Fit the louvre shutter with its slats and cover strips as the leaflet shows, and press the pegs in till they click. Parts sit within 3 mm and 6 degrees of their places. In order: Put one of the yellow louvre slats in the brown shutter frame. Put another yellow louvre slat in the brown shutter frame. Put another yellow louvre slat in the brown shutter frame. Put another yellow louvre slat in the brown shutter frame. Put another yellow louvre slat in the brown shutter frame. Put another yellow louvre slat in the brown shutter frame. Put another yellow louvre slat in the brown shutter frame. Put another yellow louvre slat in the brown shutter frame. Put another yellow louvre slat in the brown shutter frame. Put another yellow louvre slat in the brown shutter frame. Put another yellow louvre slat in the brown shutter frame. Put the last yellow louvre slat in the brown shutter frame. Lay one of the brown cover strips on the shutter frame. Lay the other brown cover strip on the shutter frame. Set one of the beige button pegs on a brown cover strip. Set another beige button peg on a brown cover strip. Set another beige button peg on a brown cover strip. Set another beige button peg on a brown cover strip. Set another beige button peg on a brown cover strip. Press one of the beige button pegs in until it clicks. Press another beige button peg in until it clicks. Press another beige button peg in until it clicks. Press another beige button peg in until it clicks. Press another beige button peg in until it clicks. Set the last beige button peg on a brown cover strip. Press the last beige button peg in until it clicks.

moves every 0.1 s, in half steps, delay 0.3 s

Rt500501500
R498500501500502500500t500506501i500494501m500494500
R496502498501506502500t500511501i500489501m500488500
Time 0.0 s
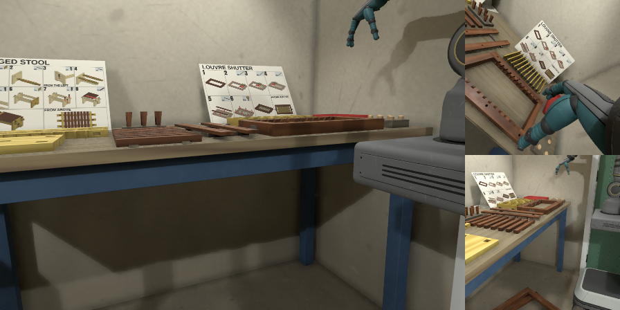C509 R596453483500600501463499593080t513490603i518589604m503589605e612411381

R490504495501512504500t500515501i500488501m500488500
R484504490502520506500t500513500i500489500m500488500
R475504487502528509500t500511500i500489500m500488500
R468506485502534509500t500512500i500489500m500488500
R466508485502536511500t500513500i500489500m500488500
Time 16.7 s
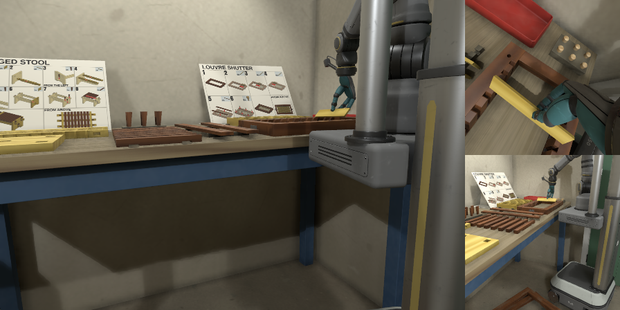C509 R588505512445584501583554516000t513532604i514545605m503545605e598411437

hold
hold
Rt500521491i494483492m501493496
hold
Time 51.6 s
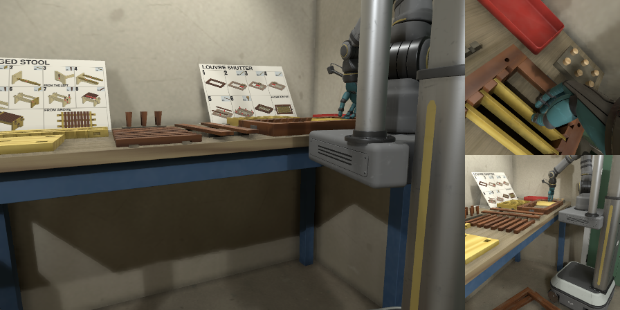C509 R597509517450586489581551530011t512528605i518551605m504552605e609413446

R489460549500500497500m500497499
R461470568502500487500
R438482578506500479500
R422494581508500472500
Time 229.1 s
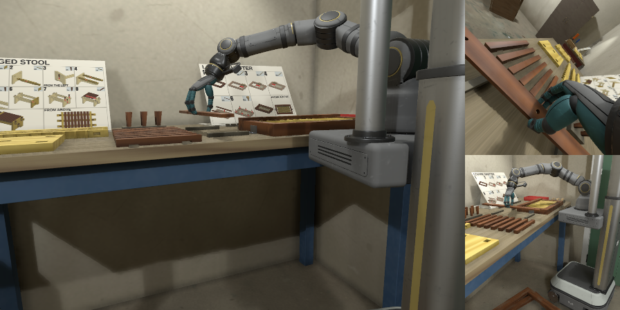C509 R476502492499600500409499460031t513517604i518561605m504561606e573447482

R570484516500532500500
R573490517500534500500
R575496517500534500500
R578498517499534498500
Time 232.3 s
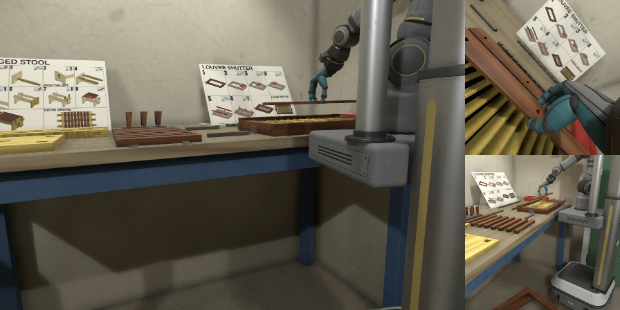C509 R575496514498600500465500594031t513517604i518561605m504561606e617413428

R517498504
R508498503
hold
hold
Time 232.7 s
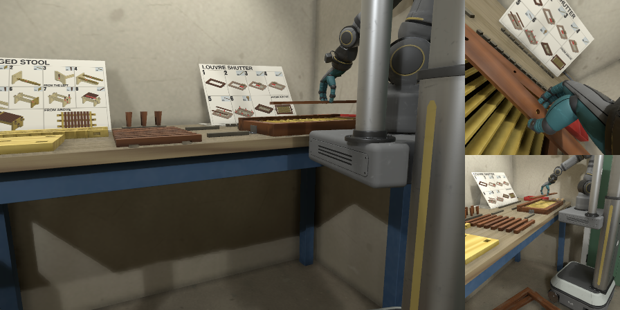C509 R583496516498600500477499597031t513517604i518561605m504561606e619414427

hold
hold
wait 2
R498500501
hold
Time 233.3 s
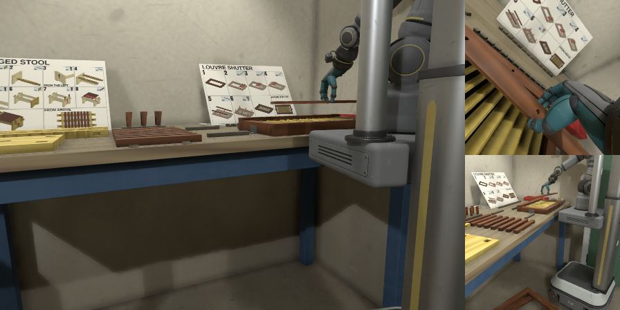C509 R583496516499600500478499598031t513517604i518561605m504561606e619414427

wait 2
R501500502 B499500501
B491500506
B476500517
B460499529
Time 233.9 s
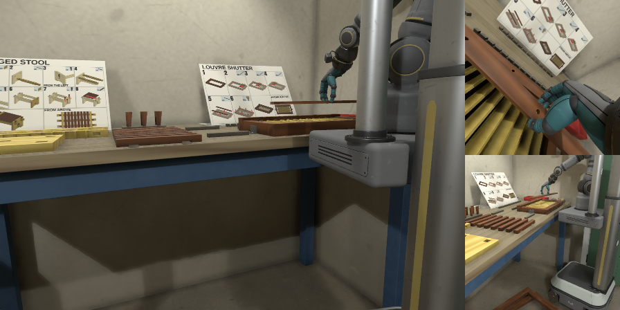C509 R583496516499600500478500598031t513517604i518561605m504561606e619414427

B448498538
B444498541
B447498539
B457499532
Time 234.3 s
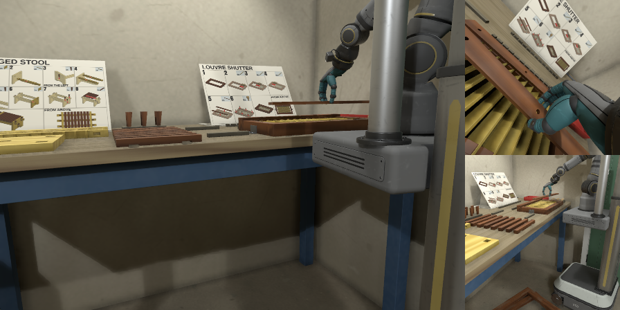C509 R578496501499600500471500596031t513517604i518561605m504561606e620413415

B472499521
hold
hold
hold
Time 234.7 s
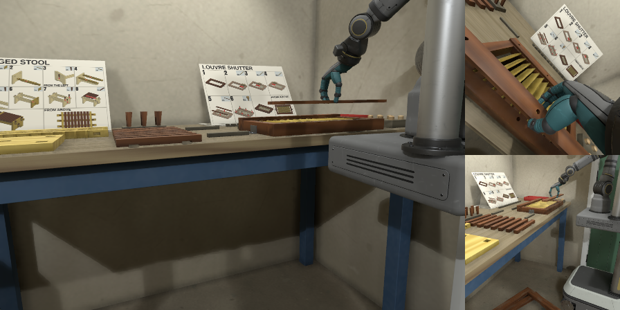C509 R574496481499600500463499593031t513517604i518561605m504561606e623413399

hold
hold
hold
hold
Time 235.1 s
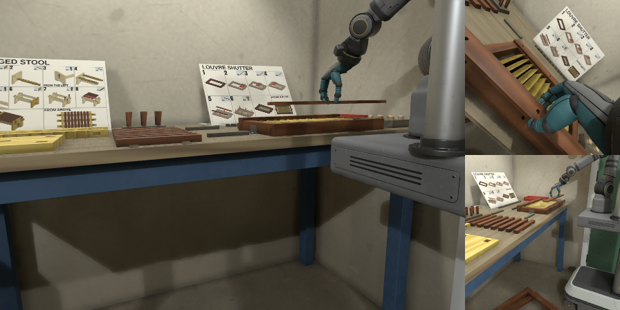C509 R573496481499600500462500593031t513517604i518561605m504561606e623413399

R500502503
R500506503
R500512503
R501520502
R501526502
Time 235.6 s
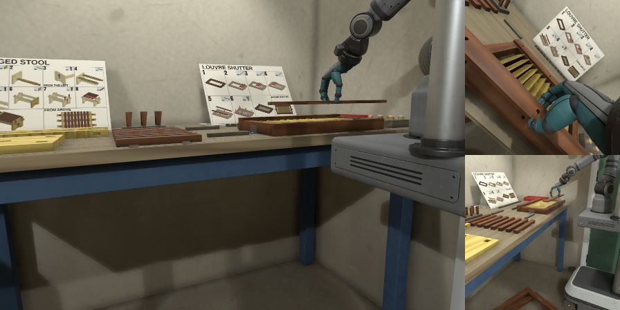C509 R574496481499600500462500593031t513517604i518561605m504561606e623413399

R500532503t500511498i499492498
R498532504
R500532506500498500500
R500530506
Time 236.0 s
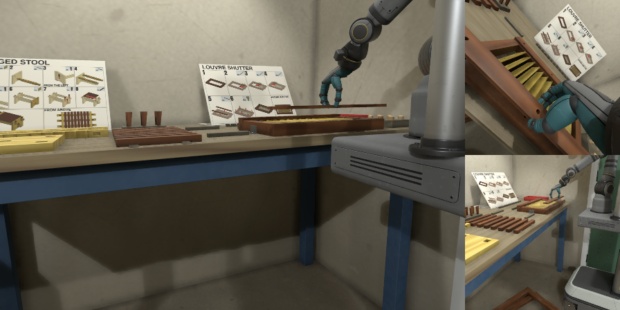C509 R574500481499600500462500593031t513517604i518561605m504561606e621413400

R500526506
R500520503
R501514502
hold
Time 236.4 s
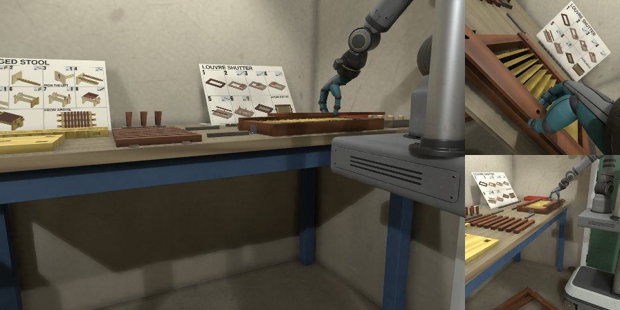C509 R573505482499600500462500592031t513516605i517560605m503561606e616412403

hold
hold
R500502503500500497500
R500504503499500496500
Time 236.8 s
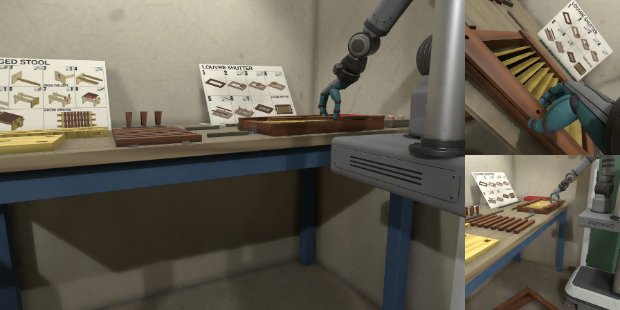C509 R573508482499600500462500592031t513516605i517560605m503561606e614412405

R498504501
R498504501
hold
R501504502
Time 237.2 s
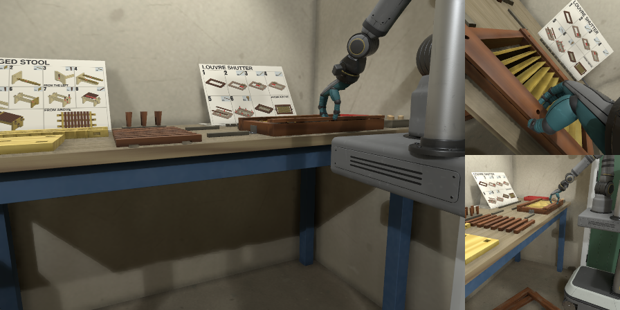C509 R573508482501600500462501592031t513516605i517560605m503561606e612412405

hold
hold
hold
R502504499i500494499m500497500
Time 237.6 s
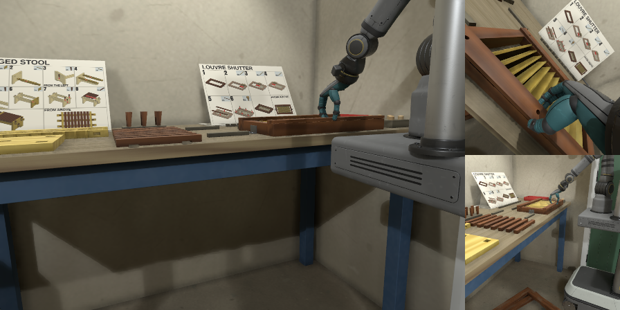C509 R573509482500600500462500592031t513516605i517560605m504560605e612411405

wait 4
Rt500506499i500497499m500499500
Rt500501500i500499500m500499500
Rt500499500i500501500m500501500
R502504499t500499500i500502500m500502500
Rt500498500i500503500m500503500
Rt500498500i500503500m500504501
Rt500494500i500506500m500509501
Rt500496500m500511502
Rt500498500i501504500m499512502
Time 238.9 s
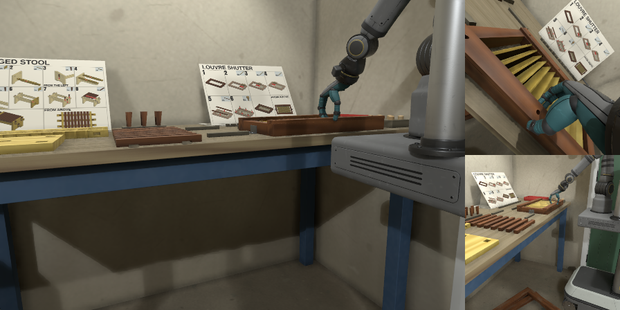C509 R573509482500600500462500592035t513514605i517562605m504561604e611411405

R500500500500498500500m500504500
Rm500499500
Rm500497500
Rm500498500
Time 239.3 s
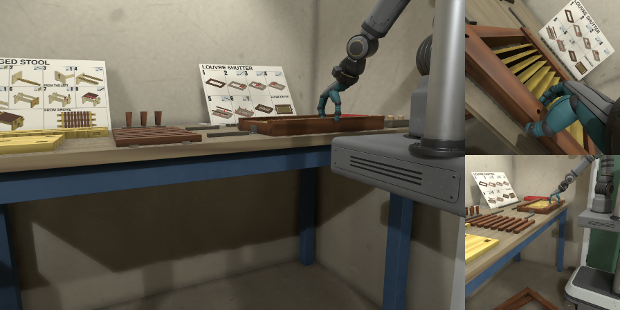C509 R573509482501600500462501592047t513510605i517567605m503572606e611411405

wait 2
R501496502
R501488502
R501474502
R504462505500502500500
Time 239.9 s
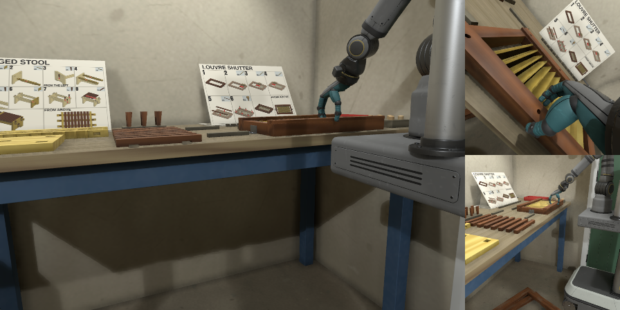C509 R573509482501600500461500592046t513510605i518568605m504569605e612411405

R516452515500506500500
R536450530500510500500
R559454547501516502500
R578462559500522503500
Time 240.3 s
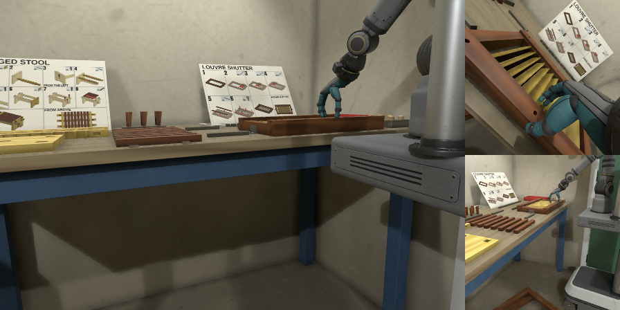C509 R574505482501600500461500592046t513510605i518568605m504569605e616412403

R588472572500524503500
R591482580500526500500
R587492586502526499500
R583498590502526499500
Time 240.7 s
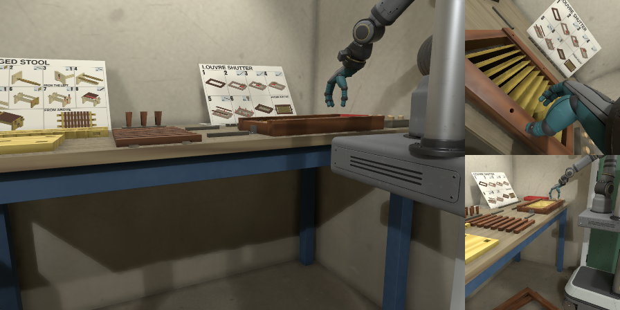C509 R582498488500600500469500595046t513510605i518568605m504569605e621413402

R581502591502526499500
R581506591502524499500
R579508588502524499500
R574508582502524499500
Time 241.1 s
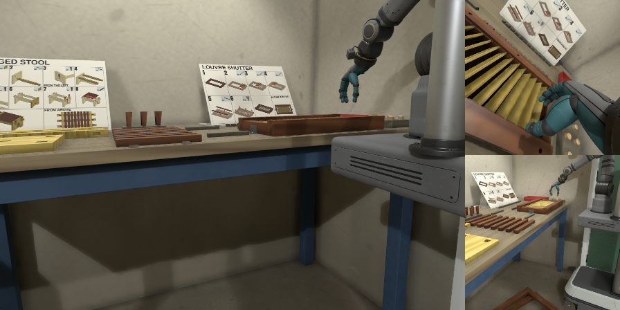C509 R597496502499600500484500599046t513510605i518568605m504569605e621414409

R558508564502520499500
R541504547502514499500
R522502526
hold
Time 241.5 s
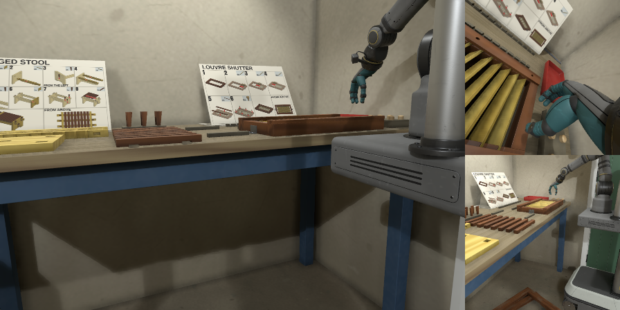C509 R610497517499600500498500600046t513510605i518568605m504569605e625418421

hold
hold
hold
hold
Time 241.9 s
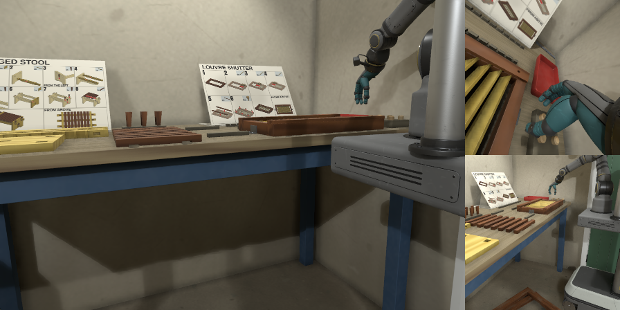C509 R616497523500600500504500600046t513510605i518568605m504569605e626421425

hold
R497498500
hold
hold
R500500500
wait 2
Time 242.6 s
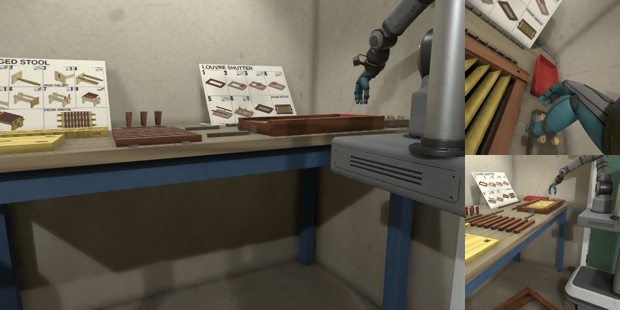C509 R615497523500600501504499600046t513510605i518568605m504569605e626420425

R505502506500502500500t500505500i500495500m500495500
R513506512500504500500
R525512523500506500500i500495500m500495500
R533516529500508500500t500501500i500499500m500499500
R543518534500510500500t500504500i500497500m500498500
R544520536500512500500t500502500i500498500m500498500
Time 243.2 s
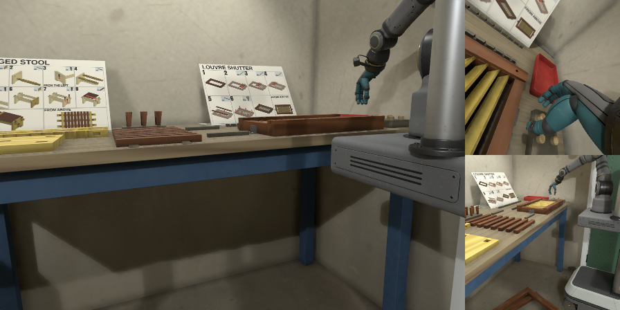C509 R617498524500600501505499600038t513514605i518564605m504565605e626421426

R543522534500510500500t500502500
R536526530500508500500t500507498i500496499m500497499
R525530520500506500500t500501500i500501500m500499500
R514532509i500501500
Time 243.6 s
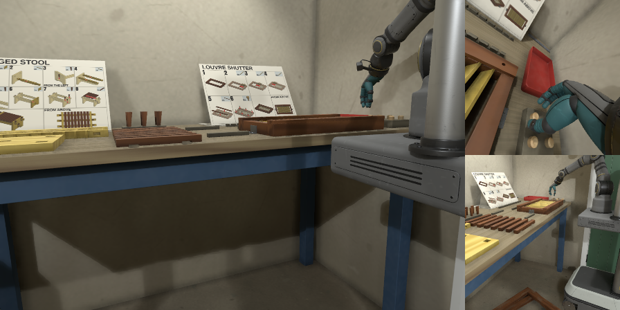C509 R624501530499600500511500599033t513516605i518562605m504563605e629424431

R504530502
R500528497e504508507
R499524498e502506506
R500520500e502506506
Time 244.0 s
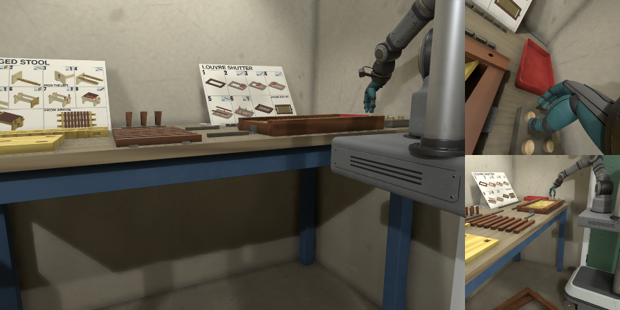C509 R628506533499600500514500599031t513518604i518561605m504561605e630428435

R500514500e500504506
Re500502503
R500504500
hold
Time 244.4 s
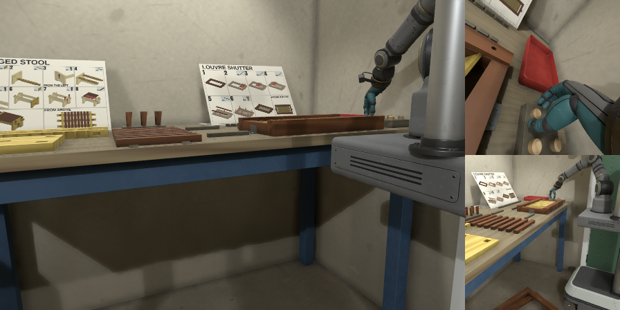C509 R628510533499600500514500599032t513517605i518562605m504561605e631429436

hold
Rt500506500i500496500m500495500
hold
Ri500496500
Rt500506500i500496500m500495500
Ri500496500m500495500
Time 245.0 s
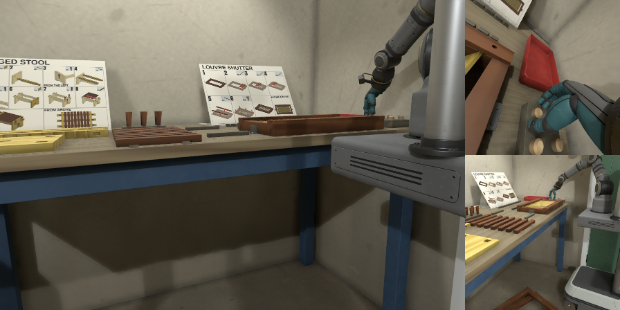C509 R628511533499600500514500599031t513518605i518561605m504561605e631430437

Rt500506499i500496500m500495500
Rt500507499i500496500m500495500
Ri500496500m500495500
Rt500501500i500496500m500495500
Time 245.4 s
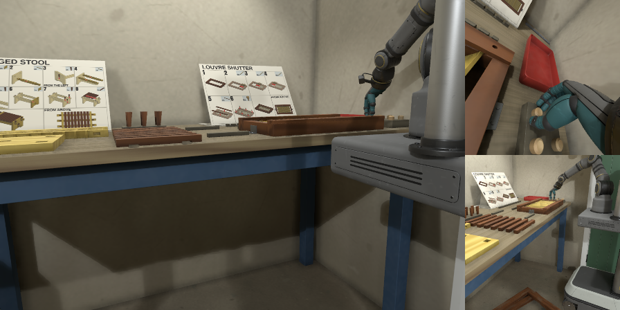C509 R628511533499600500514500599020t513522605i518556605m504554605e631430436

Ri500496500m500500499
Ri500495500m500501499
R500500500t500504499i500499500m500498499
R500494500t500508498i500498499m500496499
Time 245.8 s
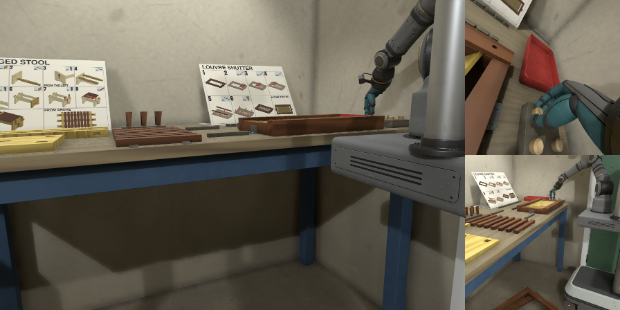C509 R628511533499600500514500599013t513525605i518551605m504550606e631430437

R500488500t501511497i499496498m500495499
R500482500t500508498i499497498m500497499
R500480500
R500480500i500497499
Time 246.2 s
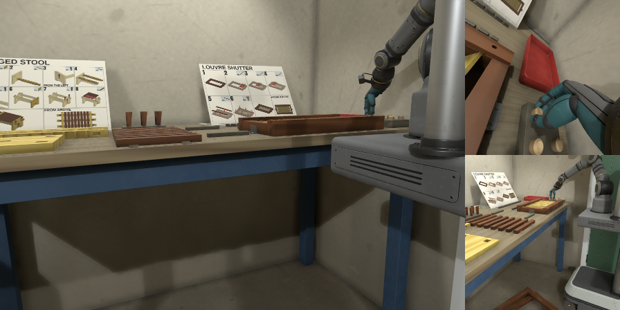C509 R628511533499600500514500599012t513525605i518550606m503550605e631430436

R500478500
R500476500
R498474501
R498470501
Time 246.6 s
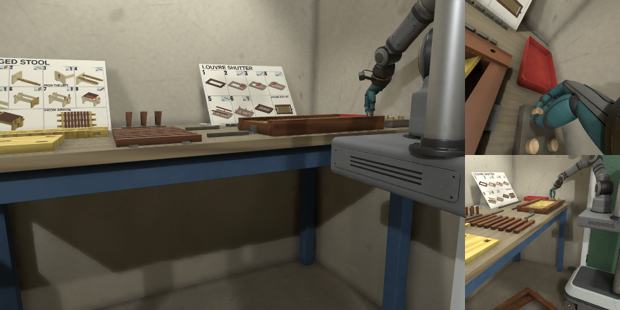C509 R628508533499600500514500599011t513526605i517551605m503550605e631429435

R500468500m500496499
R502470499i500496499
R502478499
hold
